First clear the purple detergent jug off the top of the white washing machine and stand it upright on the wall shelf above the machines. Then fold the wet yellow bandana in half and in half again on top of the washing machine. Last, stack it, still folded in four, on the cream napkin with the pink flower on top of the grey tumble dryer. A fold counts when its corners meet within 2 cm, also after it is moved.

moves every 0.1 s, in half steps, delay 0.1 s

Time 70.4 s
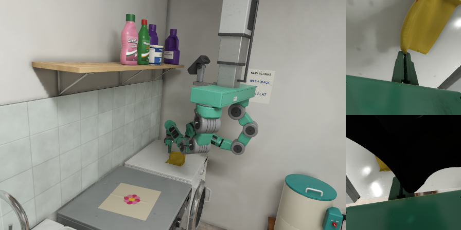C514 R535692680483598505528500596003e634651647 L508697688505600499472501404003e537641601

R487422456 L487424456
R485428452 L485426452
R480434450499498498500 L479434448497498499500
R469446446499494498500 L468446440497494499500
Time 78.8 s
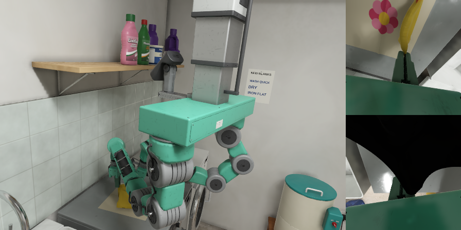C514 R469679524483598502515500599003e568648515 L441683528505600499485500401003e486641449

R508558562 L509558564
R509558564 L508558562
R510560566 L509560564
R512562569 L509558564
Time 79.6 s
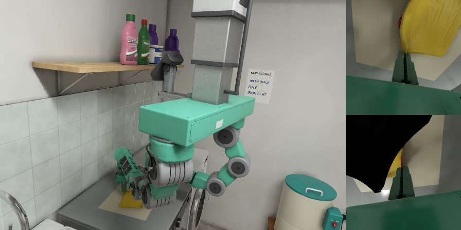C514 R473704551483598502515500599003e572654515 L444707553505600499485499401003e482638468

R506534528500500500515 L504524524501500502515
R502514514 L501508513
R502502505 L500498504
L498494501502500499500
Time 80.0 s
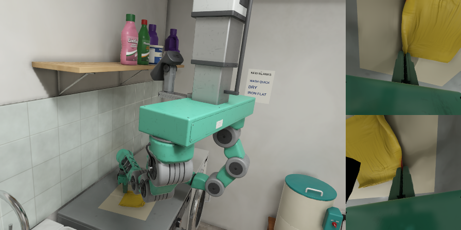C514 R474710556483598502515501599003e571655516 L445711557505600499485499401003e481634473

R500498500
hold
hold
hold
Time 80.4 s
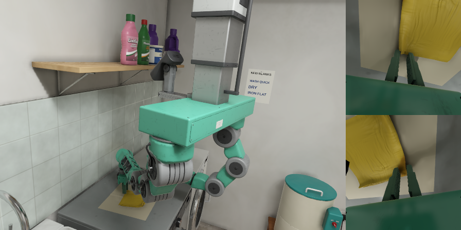C514 R474710556483598502515500599018e571655516 L445710557505600499485500401018e481634473

hold
R502496499 L500496500
R500492500 L500492500
R500484500 L500484500
R500476500 L500478500
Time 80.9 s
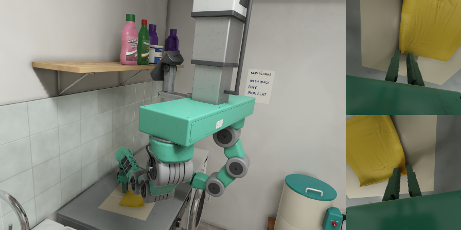C514 R474709556483598502515500599018e571655516 L445709557505600499485500401018e481634473

R500464500 L500466500
R500456500500500500506 L500456500500500500505
R500444500 L500444500
R500436500500500500511e493480503 L500436500500500500511e500496500
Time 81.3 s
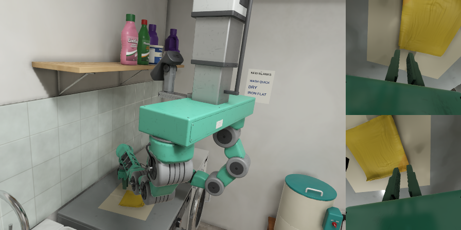C514 R474702556483598502515500599018e570654516 L445703557505600500485500401018e481634472

R498432501e495486502 L500432500e499488503
R500434500500500500510e487482506 L501432502498500501511e499490503
R498440501 L500442500
R500456500 L500456500
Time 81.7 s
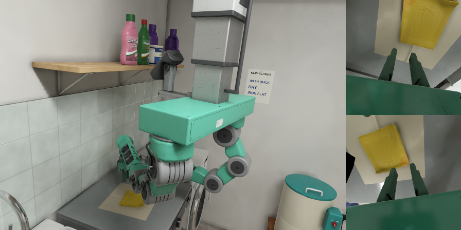C514 R474687556482598503515500599032e569651517 L445687558505600500485500401032e482632472

R500478500 L499478498
R499492498 L500492500
hold
hold
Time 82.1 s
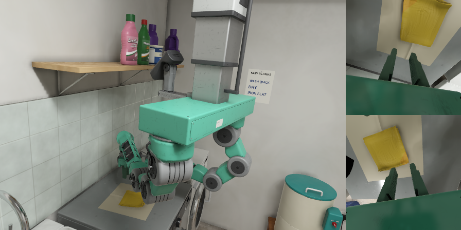C514 R474682556482598502515500599032e567649517 L445683558505600499485500401032e481631473

hold
hold
hold
hold
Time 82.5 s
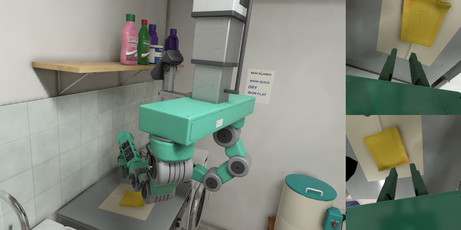C514 R474682556482598502515500599032e567649517 L445683558505600499485500401032e481631473

hold
hold
hold
hold
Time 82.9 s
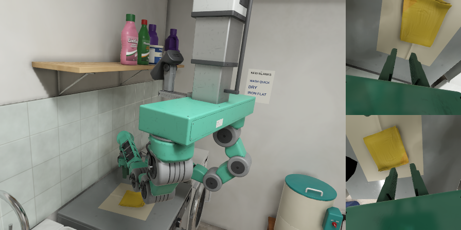C514 R474682556482598502515500599032e567649517 L445683558505600499485500401032e481631473

done
